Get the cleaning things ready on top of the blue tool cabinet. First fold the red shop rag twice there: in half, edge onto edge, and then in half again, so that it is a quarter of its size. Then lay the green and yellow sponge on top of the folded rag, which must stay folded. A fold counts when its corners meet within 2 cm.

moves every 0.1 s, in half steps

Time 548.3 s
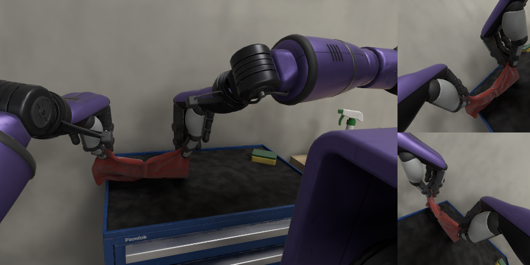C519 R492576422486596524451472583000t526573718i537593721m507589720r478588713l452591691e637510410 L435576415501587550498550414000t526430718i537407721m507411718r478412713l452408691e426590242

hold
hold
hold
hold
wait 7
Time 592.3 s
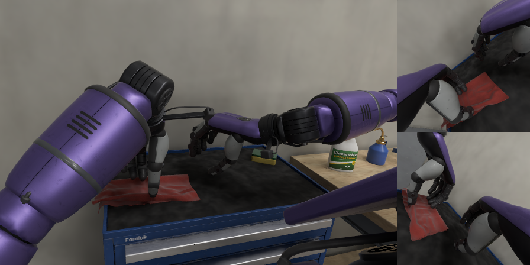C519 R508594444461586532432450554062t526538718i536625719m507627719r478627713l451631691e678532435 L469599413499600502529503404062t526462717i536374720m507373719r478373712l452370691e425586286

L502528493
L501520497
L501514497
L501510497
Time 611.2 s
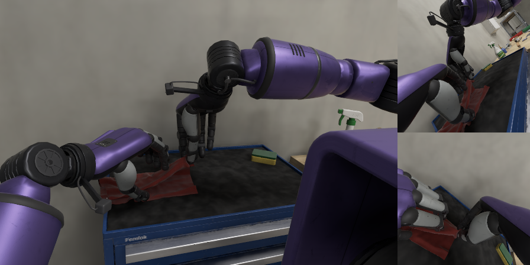C519 R495587437500600502467498594000t525570718i538593721m507585718r478588713l452592691e630520407 L470595413530579554461561431078t526474719i537370719m507370719r478368713l452365691e441618248

R494502494 L470470477504498499500t499510499
R494500494 L444464469507496495500t500501500
R495500493 L422466467509496495500t501487499
R498500494 L404478471507496495500t501485499
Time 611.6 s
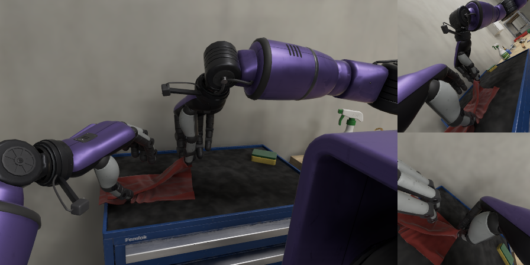C519 R493587436500600502467498594000t525571718i538593721m508585718r478588713l452592691e628521406 L459588407529576559464565433084t525480718i537370719m507370719r478368713l452365691e443619245

L399490479505496496500t501487499
L398498488504494494500
L400502494505494496500
L417512500502494499500e486488526
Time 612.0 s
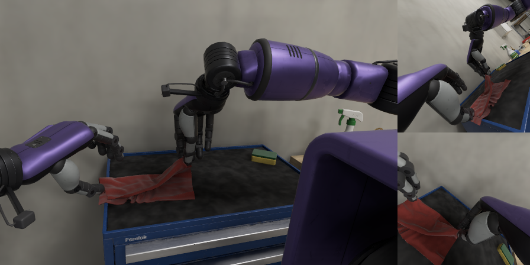C519 R493588436499600503467497594000t525571718i538593721m508585718r478588713l452592691e629521406 L437588405530570564469571437071t526467717i537370719m507370719r478368713l452365691e445623247

L438520510500494500500e487488524
L457520511500494500500
L473516508501494502500
L486508503
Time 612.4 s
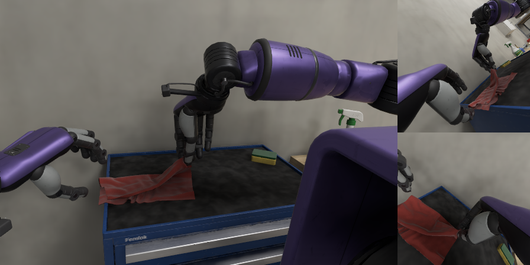C519 R493588436499600502467497594000t525571718i538593721m508585718r478588713l452592691e629520406 L426592407530569566472572437071t526467717i537370719m507370719r478368713l452365691e445623250

hold
hold
hold
hold
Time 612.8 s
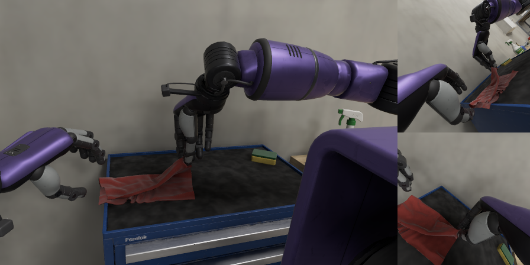C519 R493588436500600502467498594000t525571718i538593721m508585718r478588713l452592691e628520406 L426592407528570566472572436071t526467717i537370719m507370719r478368713l452365691e445622249

hold
R499494498 L520486491502492499500
R497488499503498501500 L541474483502486499500
R497482497505496502500 L566466476504478499500
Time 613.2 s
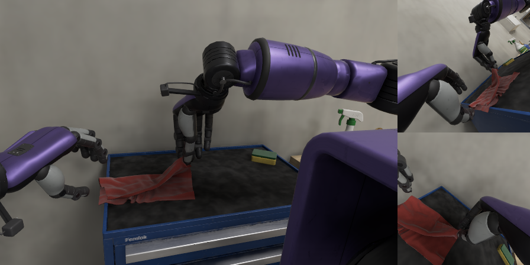C519 R492587436500600503466497594000t525571718i538593721m508585718r478588713l452592691e628520406 L429590406525569568476572435071t526467717i537370719m507370719r478368713l452365691e447624245

R497480497508496504500 L579464478506474500500
R496482499506496504500 L588480485506472500500
R494482500505496502500 L587494494506472500500
R494482502505496502500 L583502500506476500500e529520475
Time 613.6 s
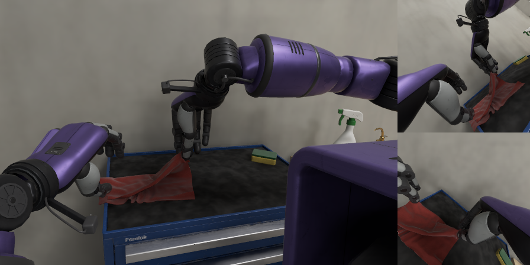C519 R491584436498600507464493593000t525571718i538593721m508585718r478588713l452592691e628518405 L443585404510568573490573433071t526467717i537370719m507370719r478368713l452365691e456629231

R493482498504496505500 L578504504507480502500e532532501
R495482498504496505500 L575506507507484502500e547554534
R496484499505496502500 L578508514504484501500
R496484501505496502500 L575510519502484499500
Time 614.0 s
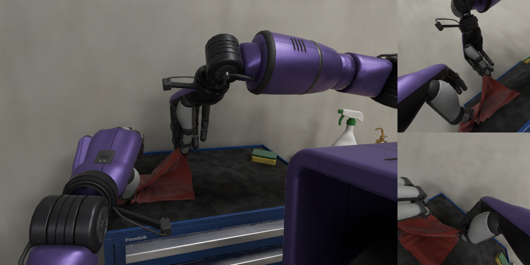C519 R489580437497599510461489591000t525571718i538593721m508585718r478588713l452592691e629516405 L460587406494565576505576435071t526467717i537370719m507370719r478368713l452365691e470642234

R495486498503498503500 L564512524503490501500
R497488499503498503500 L549512525503496501500
R497490497 L535512519500500500500
R497494497503498501500 L522510513500500500500
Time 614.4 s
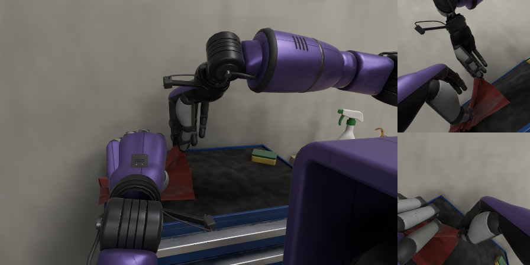C519 R488577438495599512459487590000t525571718i538593721m508585718r478588713l452592691e629515405 L470590411488564576510577437071t526467717i537370719m507370719r478368713l452365691e483653245

L510504505500502500500
hold
hold
hold
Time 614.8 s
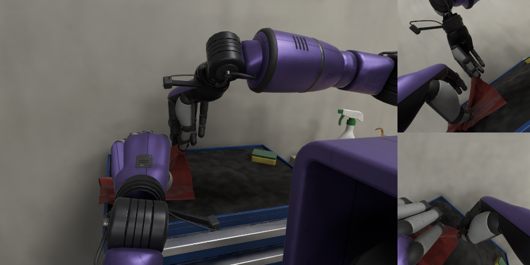C519 R488577438495599513459486590000t525571718i538593721m508585718r478588713l452592691e629515405 L472590411488564576510577437071t526467717i537370719m507370719r478368713l452365691e483653246

hold
L501498497
R503496497
hold
hold
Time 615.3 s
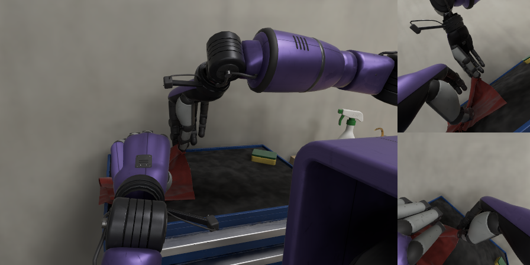C519 R488577438495599513459486590000t525571718i538593721m508585718r478588713l452592691e630515405 L472590412488564576509577437071t526467717i537370719m507370719r478368713l452365691e483653246

hold
L504502505500498500500
L507506514500494500500
L511510524500490500500
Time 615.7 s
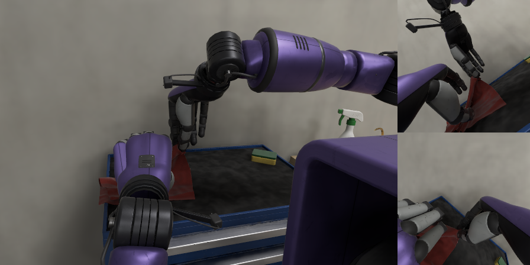C519 R488577438495599513459486590000t525571718i538593721m508585718r478588713l452592691e630515405 L472592414486564575512577437071t526467717i537370719m507370719r478368713l452365691e485655249

L513512529500490500500
L507508531501490502500
L501504532501490502500
L495502534
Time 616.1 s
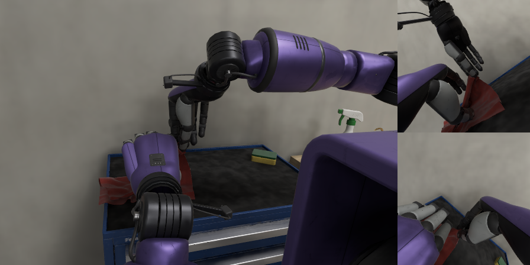C519 R488577438495599513459486590000t525571718i538593721m508585718r478588713l452592691e629515405 L473593420480564574516577438071t526467717i537370719m507370719r478368713l452365691e495660260

L493502532
L490500531
L490500531
L488496530
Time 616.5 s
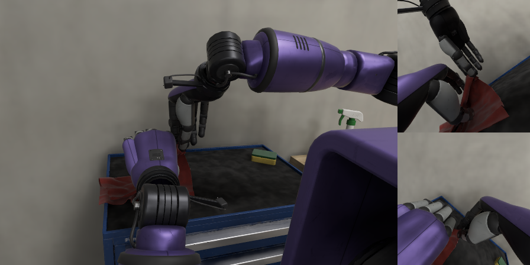C519 R488577438495599513459486590000t525571718i538593721m508585718r478588713l452592691e630515405 L471594429480565574516576437071t526467717i537370719m507370719r478368713l452365691e494660267

L482498526502502499500
L473496514502504499500
L467498502502504499500
L464496488502504499500
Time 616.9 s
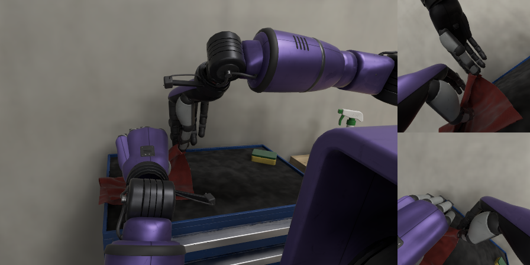C519 R488577438494599513459486590000t525571718i538593721m508585718r478588713l452592691e630515405 L465594432482565574515576437071t526467717i537370719m507370719r478368713l452365691e488657269

L466498478503504501500
L469498473503506501500
L469498473502506499500
L473500478
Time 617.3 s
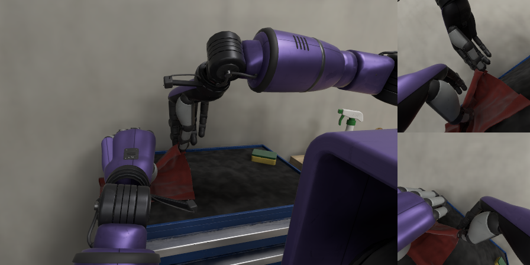C519 R488577438495599513459486590000t525571718i538593721m508585718r478588713l452592691e630515405 L459594427486564575511577437071t526467717i537370719m507370719r478368713l452365691e479652259

L479500482500502500500e483490495
L486498486500502500500
L490498489
hold
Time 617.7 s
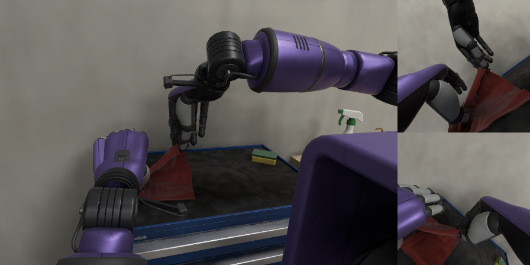C519 R488577438495599513459486590000t525571718i538593721m508585718r478588713l452592691e630515405 L456594425487564576510577437071t526467717i537370719m507370719r478368713l452365691e475650254

hold
hold
hold
L497490497
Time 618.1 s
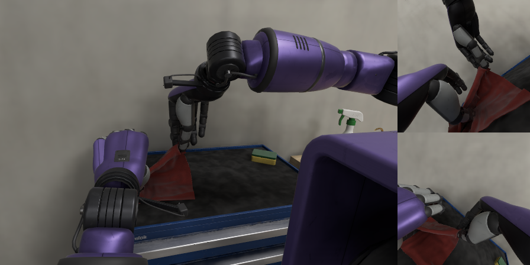C519 R488577438495599513459486590000t525571718i538593721m508585718r478588713l452592691e630515405 L456594425487564576511577437071t526467717i537370719m507370719r478368713l452365691e476650254

L492484496
L488476496
L489474498
L491470499500502500500
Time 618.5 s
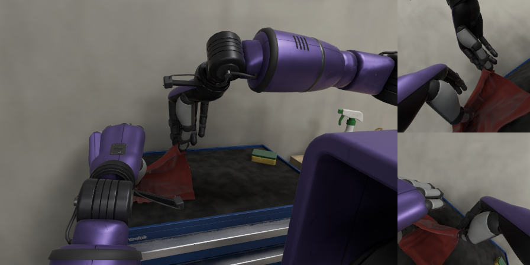C519 R488577438495599513459486590000t525571718i538593721m508585718r478588713l452592691e630515405 L453590425487564576511577437071t526467717i537370719m507370719r478368713l452365691e472648256

L491472499
L492474501500502500500
L494480500
L497484499
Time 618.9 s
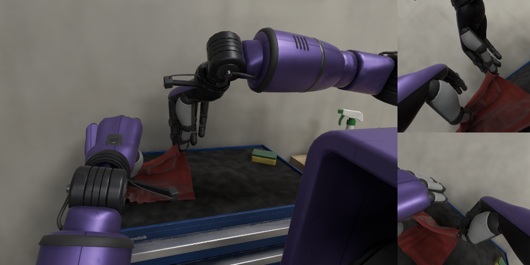C519 R488577438495599513459486590000t525571718i538593721m508585718r478588713l452592691e630515405 L452585426488565575510576436071t526467717i537370719m507370719r478368713l452365691e467644258

L499488498
hold
hold
hold
